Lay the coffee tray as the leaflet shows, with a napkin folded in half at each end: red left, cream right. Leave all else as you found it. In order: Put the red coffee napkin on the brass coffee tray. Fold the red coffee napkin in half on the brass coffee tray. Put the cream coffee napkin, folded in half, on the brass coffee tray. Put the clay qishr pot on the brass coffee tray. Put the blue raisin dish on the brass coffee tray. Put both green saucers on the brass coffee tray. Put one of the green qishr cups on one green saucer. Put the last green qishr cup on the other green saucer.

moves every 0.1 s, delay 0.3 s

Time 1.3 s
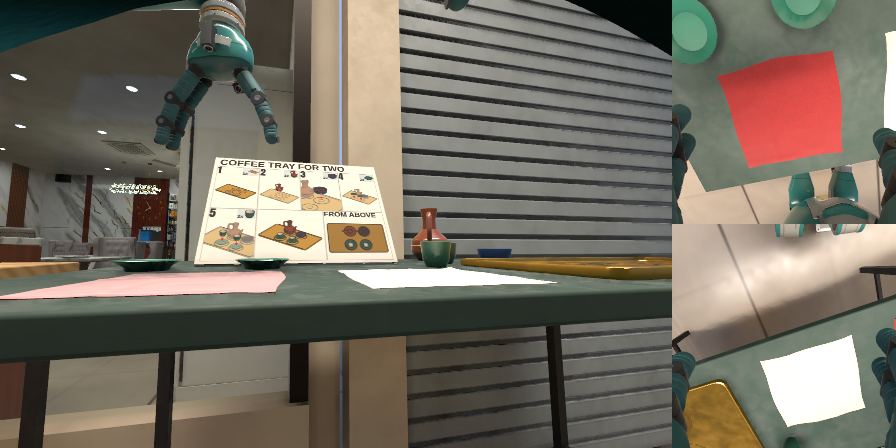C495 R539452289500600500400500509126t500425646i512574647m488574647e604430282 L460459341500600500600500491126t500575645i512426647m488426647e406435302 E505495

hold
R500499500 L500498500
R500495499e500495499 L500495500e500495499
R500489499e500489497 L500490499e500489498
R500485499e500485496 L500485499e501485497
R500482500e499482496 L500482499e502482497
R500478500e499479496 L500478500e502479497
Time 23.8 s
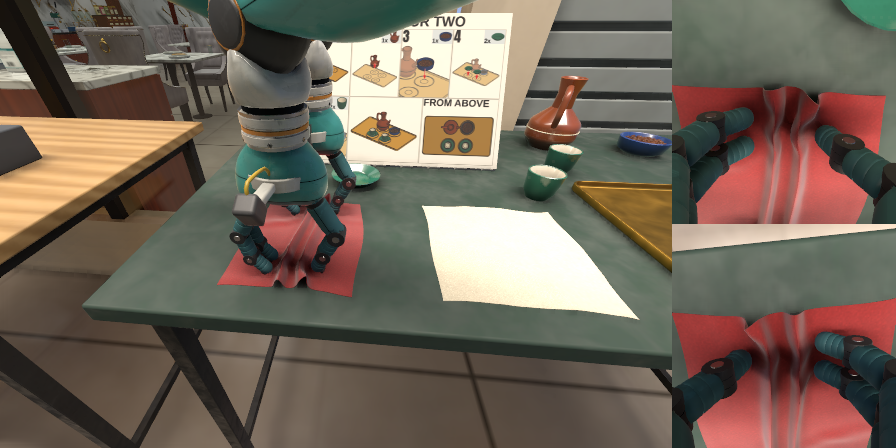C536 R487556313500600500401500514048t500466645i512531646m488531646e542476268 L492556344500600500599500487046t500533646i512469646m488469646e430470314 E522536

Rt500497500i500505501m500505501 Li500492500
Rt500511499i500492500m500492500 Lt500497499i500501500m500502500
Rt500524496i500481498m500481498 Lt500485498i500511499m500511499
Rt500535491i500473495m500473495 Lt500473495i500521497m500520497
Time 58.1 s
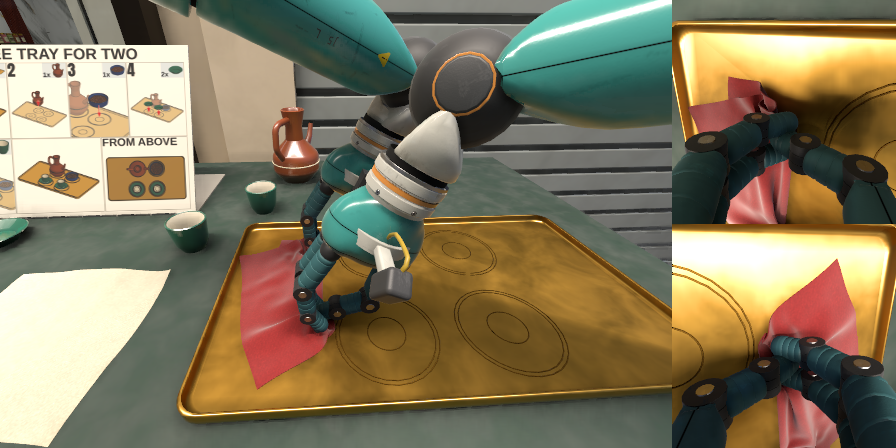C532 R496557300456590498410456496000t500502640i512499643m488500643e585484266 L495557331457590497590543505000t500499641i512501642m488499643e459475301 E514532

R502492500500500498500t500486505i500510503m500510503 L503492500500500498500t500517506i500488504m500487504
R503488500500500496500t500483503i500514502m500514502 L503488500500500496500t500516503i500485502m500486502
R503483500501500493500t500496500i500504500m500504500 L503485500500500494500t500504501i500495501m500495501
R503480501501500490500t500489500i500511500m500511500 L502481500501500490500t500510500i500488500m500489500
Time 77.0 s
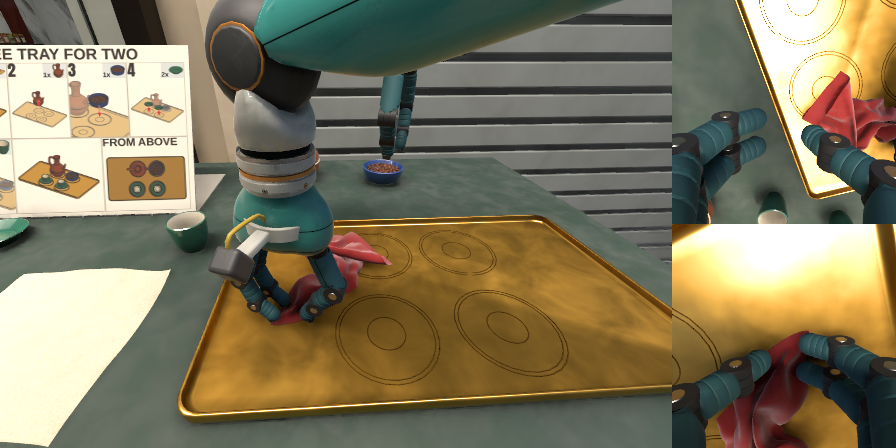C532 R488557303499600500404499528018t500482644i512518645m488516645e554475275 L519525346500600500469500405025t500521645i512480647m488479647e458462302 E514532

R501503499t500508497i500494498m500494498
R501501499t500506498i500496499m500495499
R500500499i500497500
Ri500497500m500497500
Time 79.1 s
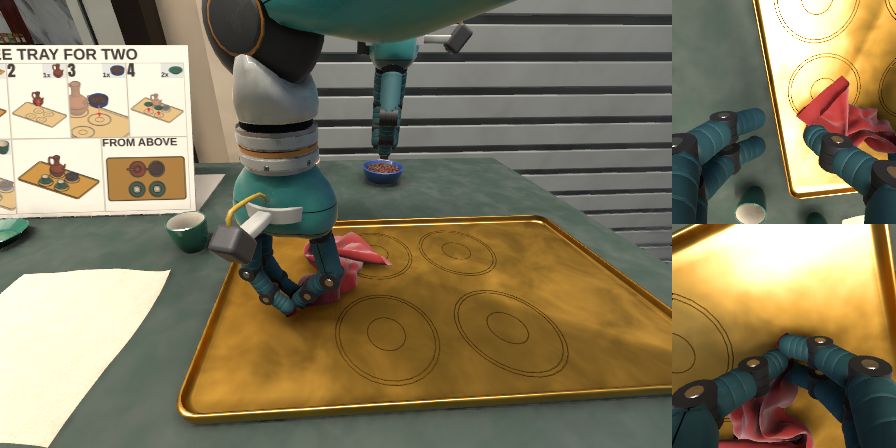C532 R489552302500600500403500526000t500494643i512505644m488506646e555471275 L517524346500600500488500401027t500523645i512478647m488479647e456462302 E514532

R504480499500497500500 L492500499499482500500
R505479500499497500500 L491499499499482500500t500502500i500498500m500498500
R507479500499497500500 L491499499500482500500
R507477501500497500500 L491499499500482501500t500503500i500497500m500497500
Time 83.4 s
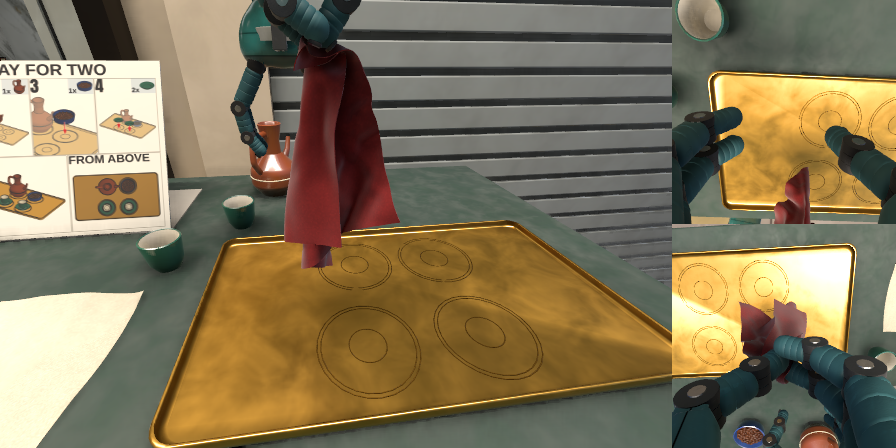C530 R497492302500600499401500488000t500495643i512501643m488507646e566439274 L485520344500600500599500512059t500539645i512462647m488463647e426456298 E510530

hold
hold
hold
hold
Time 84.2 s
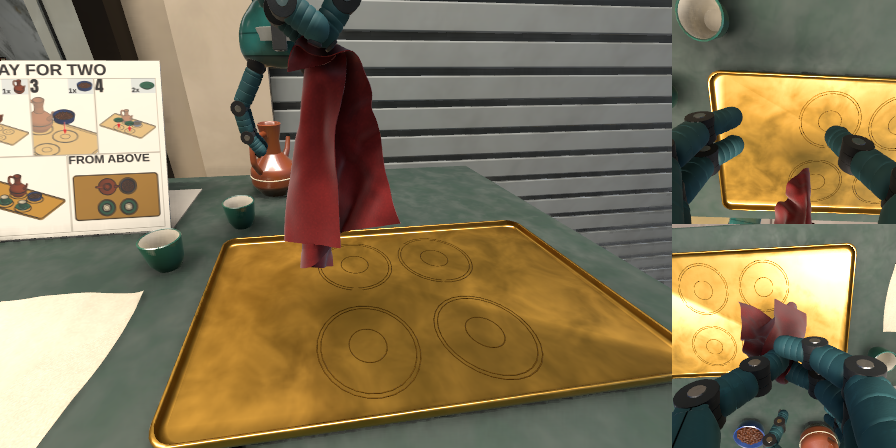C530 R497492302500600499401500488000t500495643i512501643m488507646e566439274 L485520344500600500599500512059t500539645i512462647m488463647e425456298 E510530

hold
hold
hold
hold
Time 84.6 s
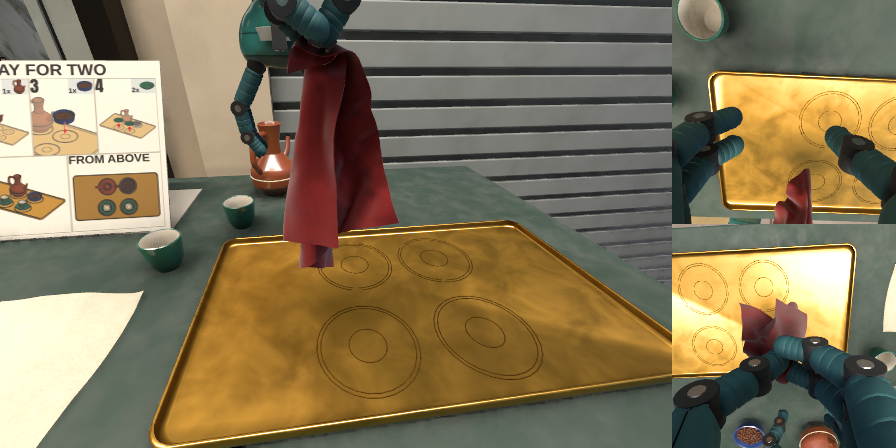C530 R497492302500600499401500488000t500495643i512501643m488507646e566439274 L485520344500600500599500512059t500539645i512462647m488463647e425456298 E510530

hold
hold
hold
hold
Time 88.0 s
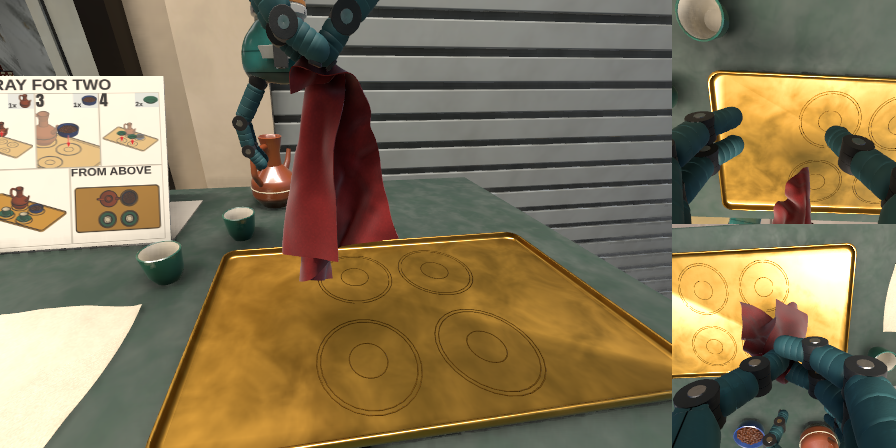C527 R497494302500600499401500488000t500495643i512501643m488507646e566440274 L485522343500600500599500512059t500539645i512462647m488463647e425457298 E510527

hold
hold
hold
hold
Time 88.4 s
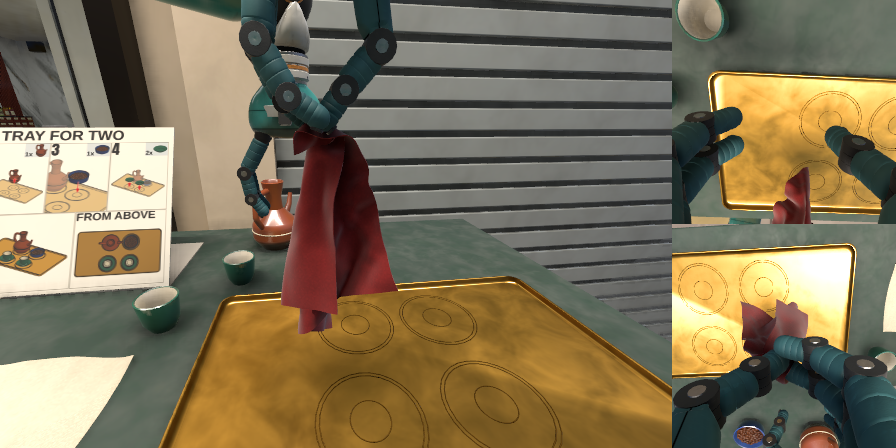C520 R497496301500600499401500488000t500495643i512501643m488507646e566443273 L485524342500600500599500512059t500539645i512462647m488463647e425460297 E510520

hold
hold
hold
hold
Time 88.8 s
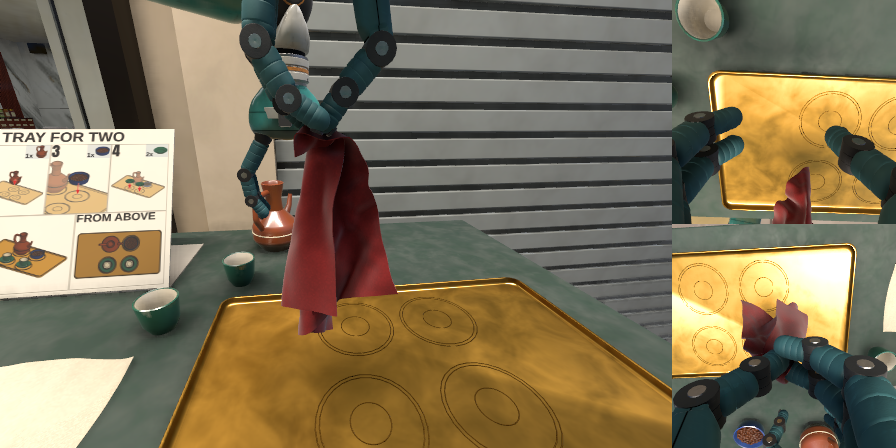C520 R497497301500600499401500488000t500495643i512501643m488507646e566443273 L485524342500600500599500512059t500539645i512462647m488463647e425460297 E510520

hold
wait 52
R501500500500502500500
R503500501500503500500 L499500499501501500500
R504501502500505500500 L498499497502503500500
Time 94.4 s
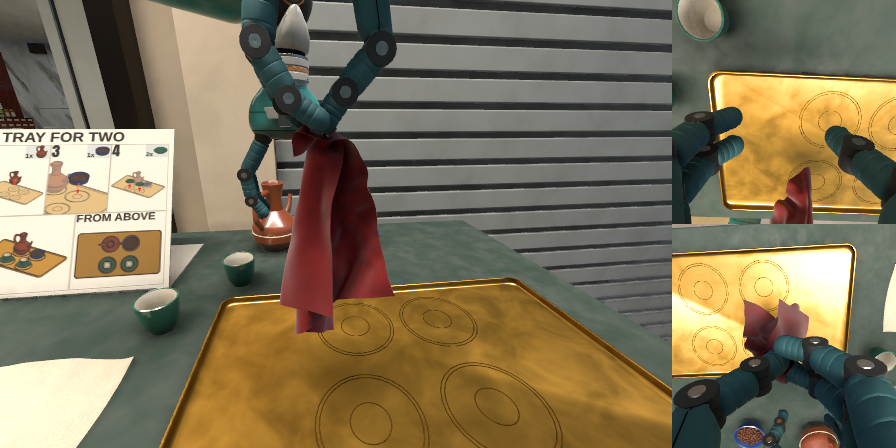C520 R497497301500600499401500488000t500495643i512501643m488507646e566443273 L485524342500600500599500512059t500539645i512462647m488463647e425460297 E510520

R505501503500508500500 L496498496503504500500
R506500504500511500500 L495498495505505499500
R508499505500512500500 L495498495506507499500
R509499505500513500500 L494497494506508499500
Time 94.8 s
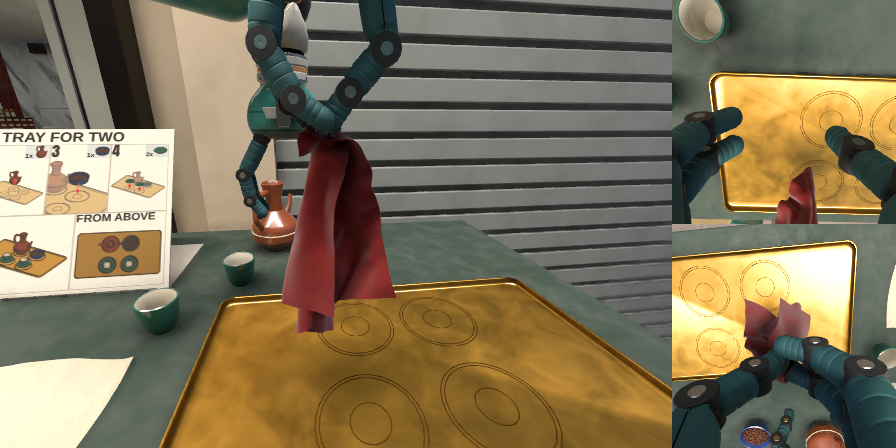C520 R498497302500600499400500492000t500495643i512501643m488507646e567443273 L484524342500600501600500510059t500539645i512462647m488463647e424460297 E510520

R509499505501515500500e507495497 L494497493506507499500t500499500i500501500m500501500
R509499505501515500500e506494497 L494497493506507499500
R509499505500514500500 L493497494506508499500
R509500505500514500500 L493497494506508499500
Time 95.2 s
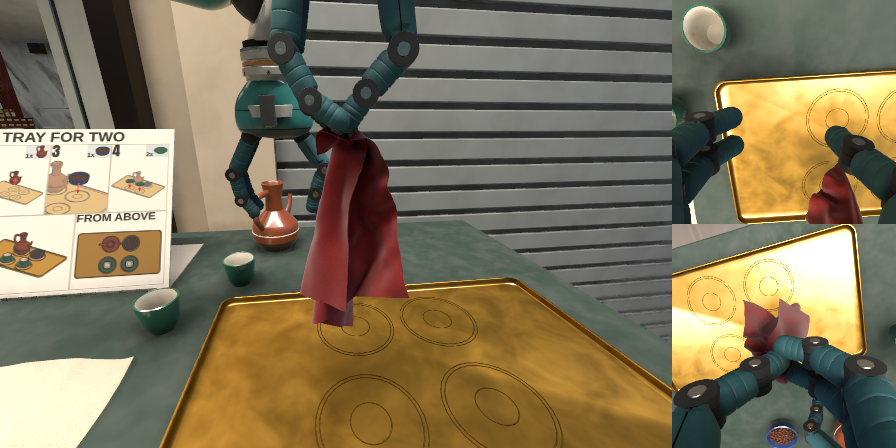C520 R501497304500600499401500510000t500495643i512501643m488507646e569443273 L482523340502599510600498500059t500539645i512462647m488463647e417458295 E510520

R509500505500514500500 L494498494505507500500
R509500506500514500500 L494498493506507500500
R510500506500515500500 L494497493506508499500
R509500505500515500500 L493497493506508499500
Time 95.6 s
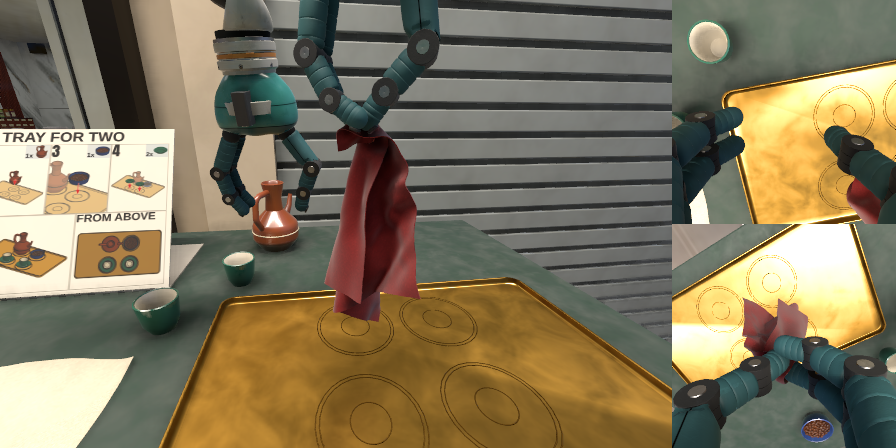C520 R505496306500600500405500533000t500495643i512501643m488507646e572441271 L479522337505598519599497488058t500538645i512463647m488463647e410456293 E510520

R509500505500514500500 L493498494506507499500t500499500i500501500m500501500
R509500506500514500500 L494498494506507499500
R508500506500514500500 L496498494506508499500
R507500506500514500500e503495498 L498498493506508498500
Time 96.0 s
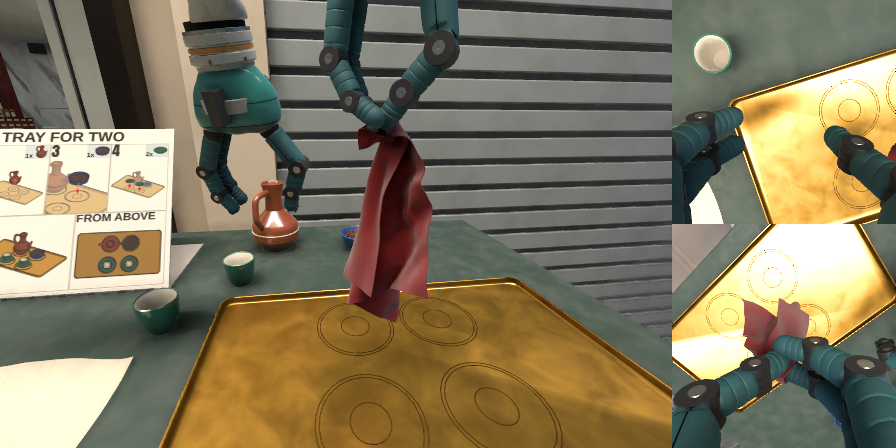C520 R509496309500600500415500553000t500495643i512501643m488507646e574441271 L476520334508596527597498476058t500538645i512463647m488463647e403455290 E510520

R506500506500514500500 L500498492506508496500t500499500i500501500m500501500
R505500506500515500500 L504499490507509495500
R505499506501515500500 L507498490507509495500
R505500507501514500500 L509500490507509494500i500501500
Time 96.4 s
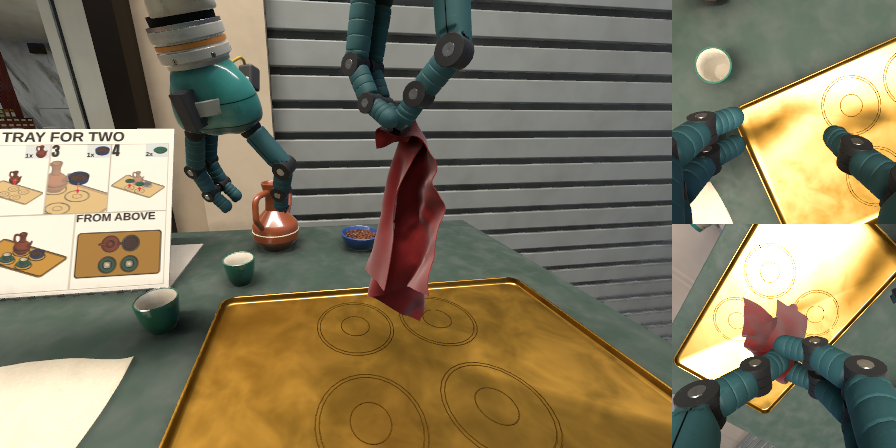C520 R513496311500600500429500570000t500495643i512501643m488507646e576440270 L475519332514593535594499465057t500537645i512463647m488464647e397455286 E510520

R505500508500514500500 L510500490507509493500
R504501508500514500500 L509500489507509493500
R503501508500514500500 L509500489507509493500t500499500i500501500m500501500
R503500507500514500500 L509500489506509494500
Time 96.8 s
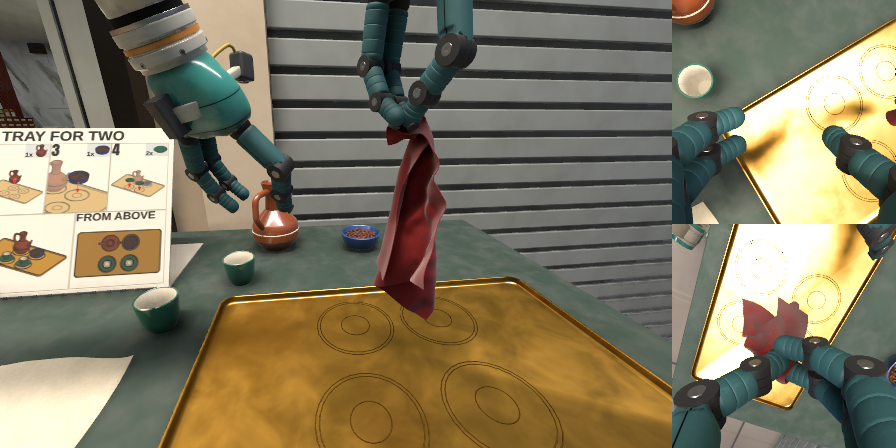C520 R515496314500600501446499584000t500495643i512501643m488507646e576439270 L478518328527587542588496452056t500537646i512464647m488464647e391456283 E510520

R503500507500514500500 L510500489507509494500e492503493
R503500507500514500500 L510500489507509493500
R503501507500515500500 L509500489507509493500t500499500i500501500m500501500
R504502507500515500500 L509501489507509493500
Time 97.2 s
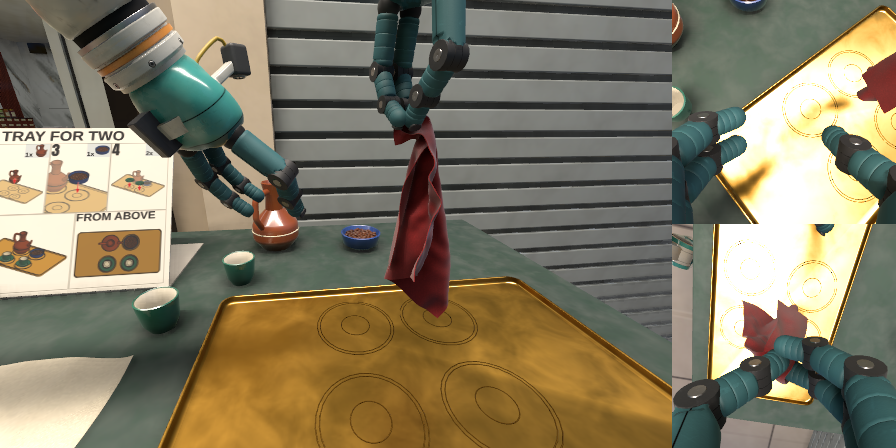C520 R517496318500600500466500594000t500495643i512501643m488507646e575440270 L482518323541579546580494440055t500536646i512465647m488465647e386458280 E510520

R504500508500514500500 L509500489507510493500
R504499508500514500500 L509500489507510493500
R503501508500514500500 L509500489507509493500t500499500i500501500m500501500
R503501508500514500500e496497500 L510501490507509493500
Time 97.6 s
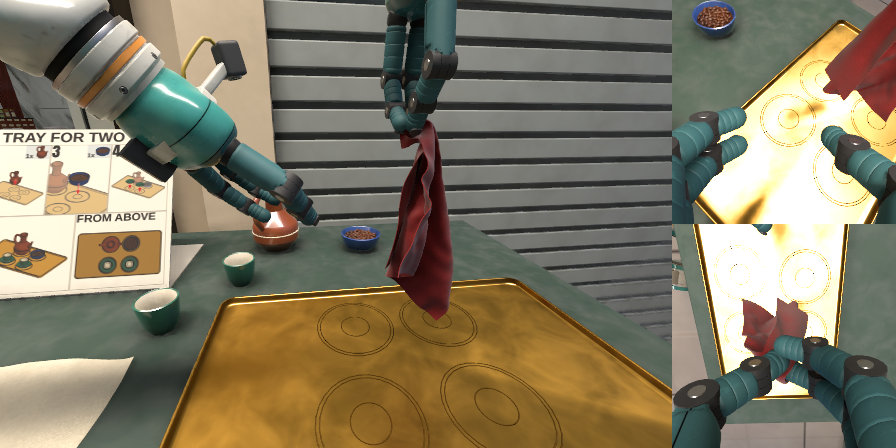C520 R519497321500600500488500599000t500495643i512501643m488507646e574440270 L487519318555569547570493429053t500536646i512465647m488465647e383462277 E510520

R503500508500514500500 L511501490507509494500
R503499508501514500500 L510500490507509494500
R503500507501513500500 L509500490506509494500e495519494
R503501505500511500500 L508500492505507494500e495520494
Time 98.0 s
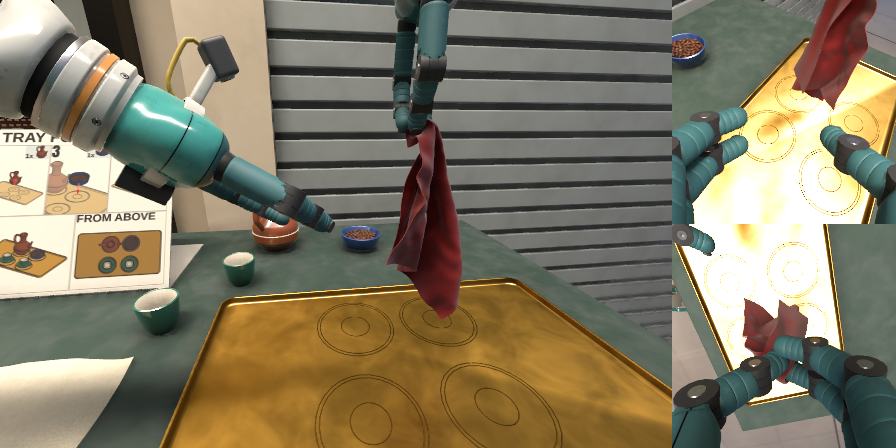C520 R520497324500600500510500600000t500495643i512501643m488507646e573440271 L491518313569557545558495419052t500535646i512466647m488466647e380467274 E510520

R502501504500509500500 L506500495504505495500e497517496
R501500504500506500500 L504500496503504497500e498512497
R501500502500504500500 L503501497502503498500e499509498
hold
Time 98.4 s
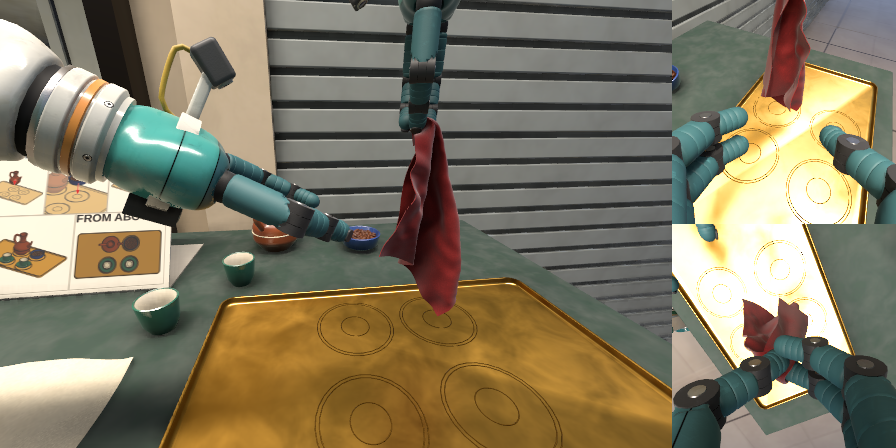C520 R521497327500600500529500596000t500495643i512501643m488507646e571440271 L496518309579546541547498412052t500535646i512466647m488466647e378474272 E510520

hold
hold
L500500500
hold
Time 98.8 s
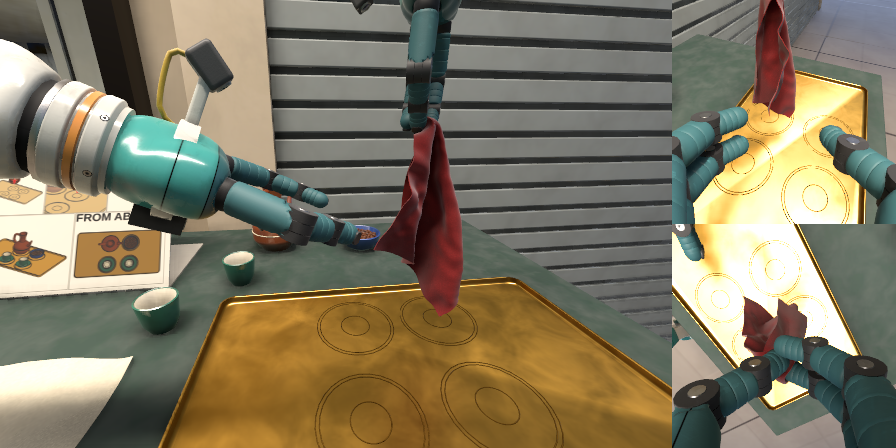C520 R522497328500600500536500593000t500495643i512501643m488507646e571440271 L497518307582543539543499410052t500535646i512466647m488466647e377478271 E510520

E492505
E480513
E473518
hold
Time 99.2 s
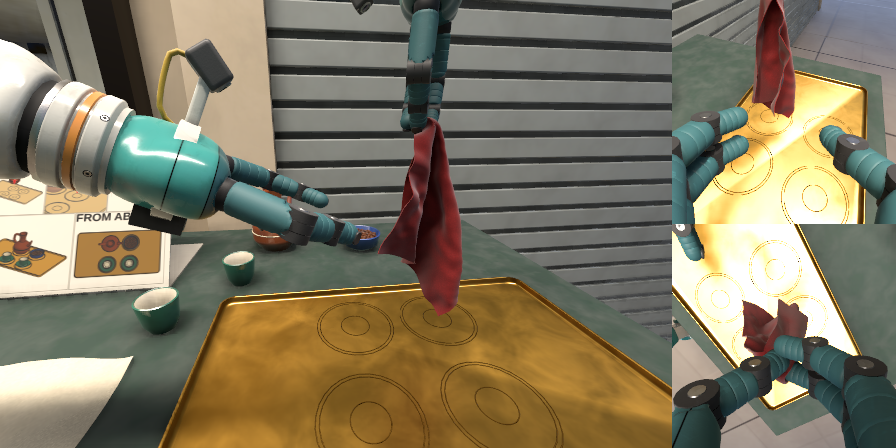C520 R522497328500600501535500594000t500495643i512501643m488507646e571440271 L497518307582543539543499410052t500535646i512466647m488466647e377478271 E510520

hold
hold
hold
hold
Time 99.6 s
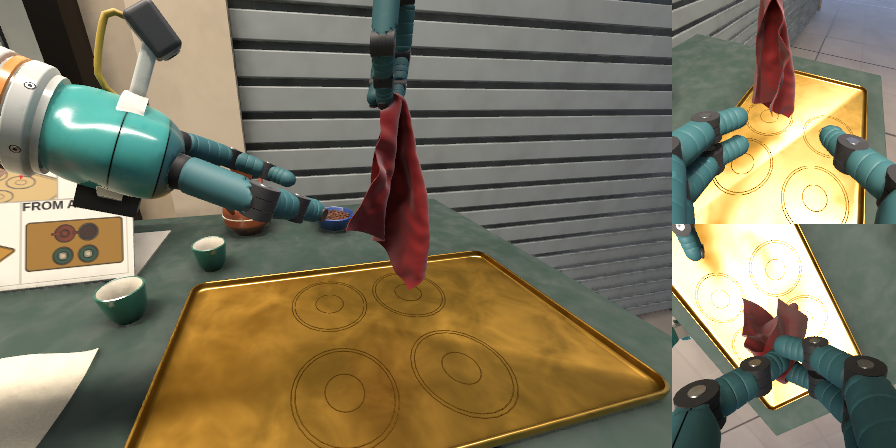C524 R512495330500600500527500596000t500495643i512501643m488507646e567438278 L489516307578543546551499414052t500535646i512466647m488466647e374476260 E505524

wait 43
L503501502501499500500t500498499i500502499m500502499
L506503504t500494499i500505499m500505499e504513503
L509505507500498500500t500497500i500502500m500503500e508521505
L513506509500497499500t500491499i500507499m500507499e511527507
L515508511501497499500t500499500i500501500m500501500e514531508
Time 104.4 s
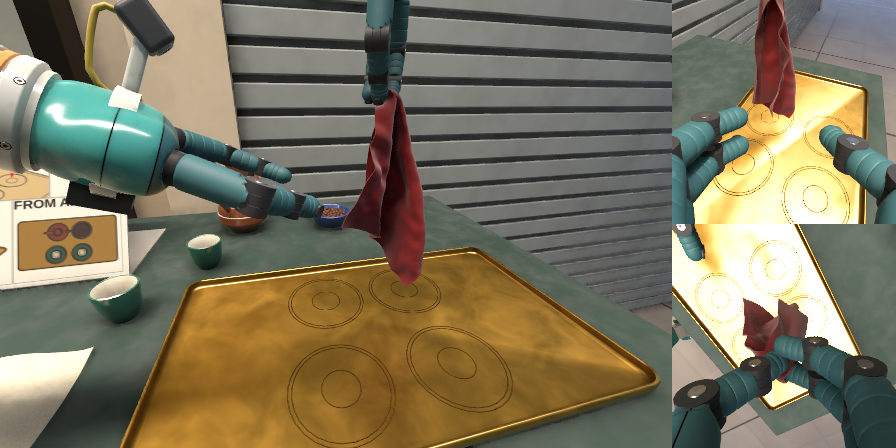C524 R512495330500600501526500597000t500495643i512501643m488507646e566438279 L489516307577542547552500415051t500534645i512466647m488467647e374477259 E504524

L515507512501497500500t500492498i500507499m500507499e516531507
L514507511501497500500t500501501i500501501m500500501e515528505
L513506509t500497500i500502500m500502500e514524504
L511506508t500503502i500499501m500499501e512520503
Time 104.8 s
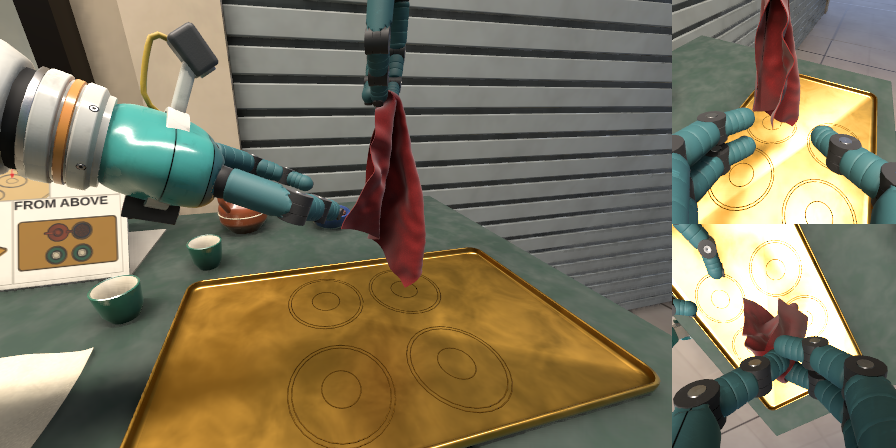C524 R512496330500600500526500597000t500495643i512501643m488507646e566438279 L495519311576541550555500417039t500527645i512472646m488472646e378488262 E504524

L509505508t500501500i500501500e511515503
L509505507i500500501e510509505
L510505507i500501500m500501500e510506506
L510504507e510506506
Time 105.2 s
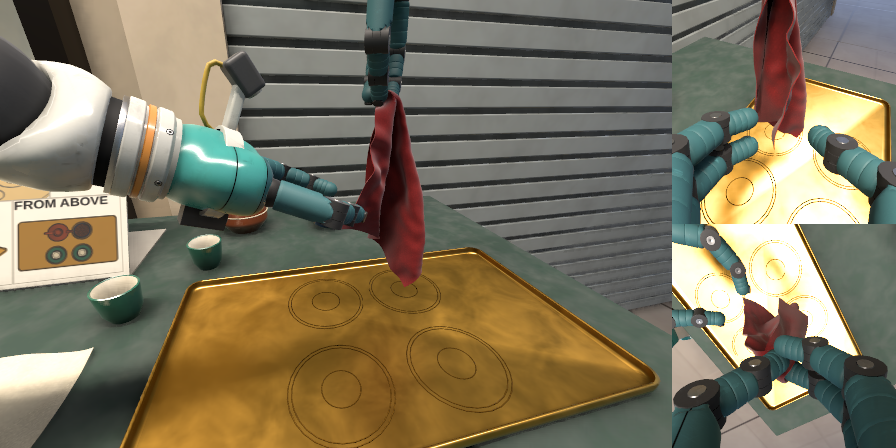C524 R512496330500600500526500597000t500495643i512501643m488507646e566438279 L500522316575541552557500418036t500526645i512473646m488474646e385499264 E504524

L509504506t500500501e509505505
L506505503e507504503
L504502502e504502502
Le502501501
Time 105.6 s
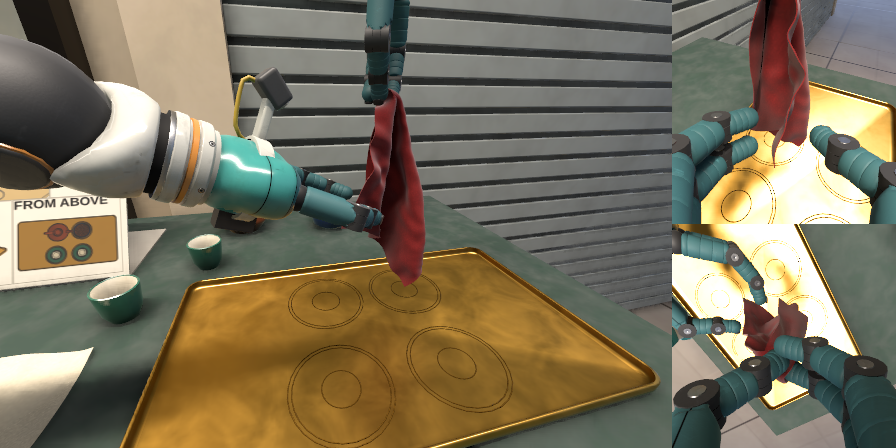C524 R512495330500600501526500597000t500495643i512501643m488507646e566438278 L505524319575541552557500418037t500527645i512474647m488473647e389502267 E504524

hold
hold
hold
hold
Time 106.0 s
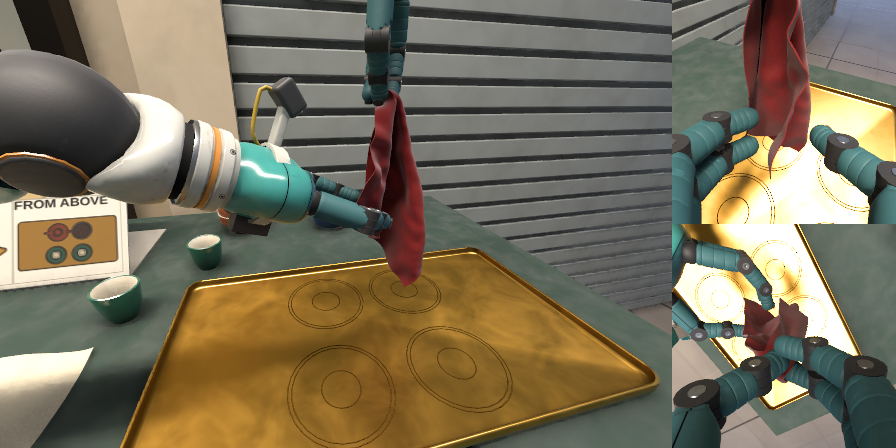C524 R512495330500600500526500597000t500495643i512501643m488507646e566438279 L507525320575541552557500418037t500527646i512474647m488474647e391504268 E504524

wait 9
Lt500494500i500505500m500505500
hold
Li500505500m500505500
Lt500496499
Lt500497500i500502500m500503500
Lt500494500i500505500m500505500
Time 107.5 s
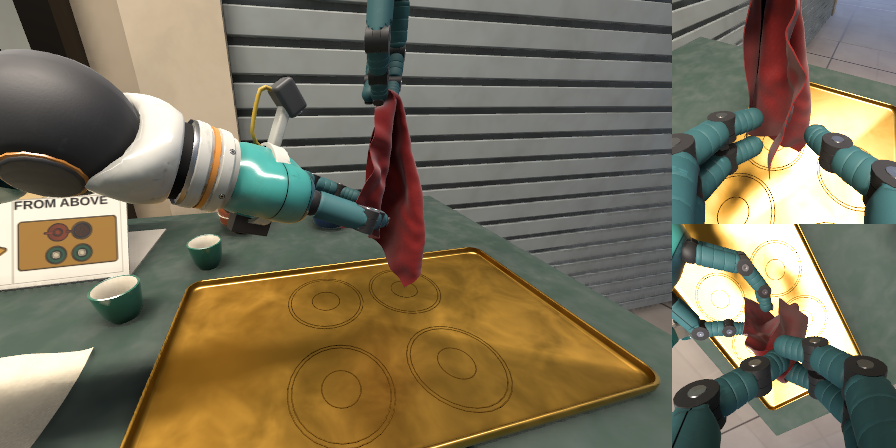C524 R512495330500600500526500597000t500495643i512501643m488507646e566438278 L507525320575541552557500418028t500523646i512478647m488478647e391504268 E504524

Lm500505500
Lt500496500i500505500m500505500
Lt500497499i500502499m500502499
Lt500494498i500504499m500504499
Lt500495500i500505500m500505500
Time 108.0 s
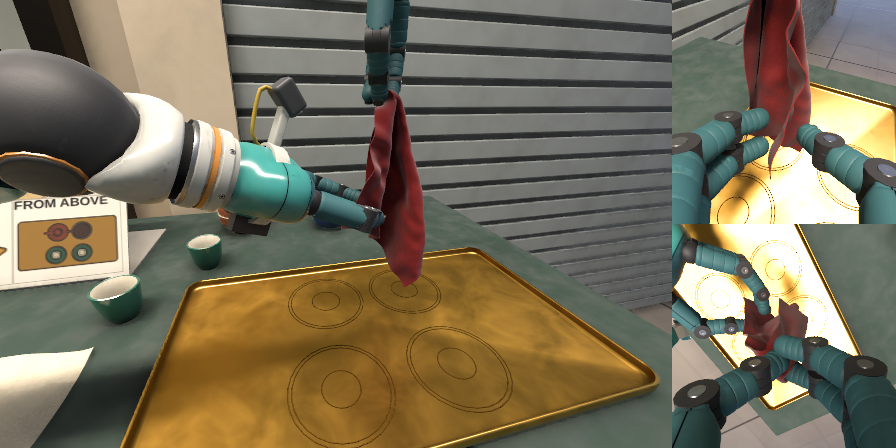C524 R512495330500600500526500597000t500495643i512501643m488507646e566438278 L507525320575541552557500418018t500517646i512482647m488482647e391504268 E504524

Li500503501m500504501
Lt500497501i500503501m500504501
Lt500496500i500505500m500505500
Lt500495500i500505500m500506500
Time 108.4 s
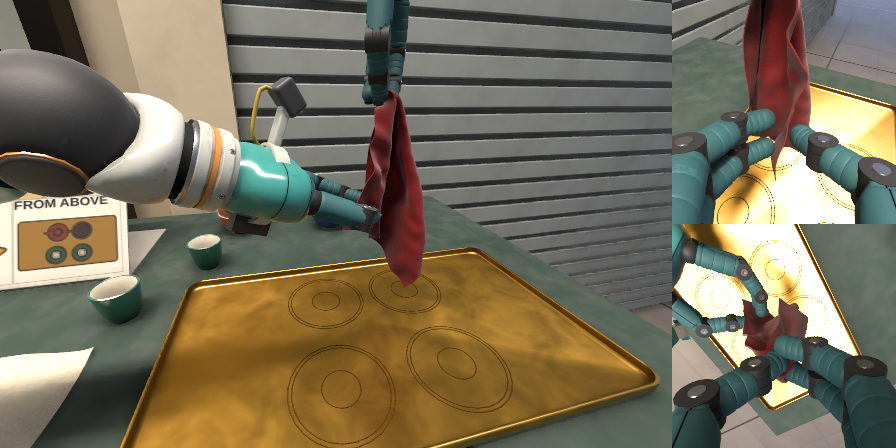C524 R512495330500600500526500597000t500495643i512501643m488507646e566438278 L507525320575541552557500418008t500512645i512486646m488487646e391504268 E504524

Lt500495500i500506500m500506500
Lt500495500i500505500m500506500
Lt500495500i500506500m500506500
Li500507499m500506499
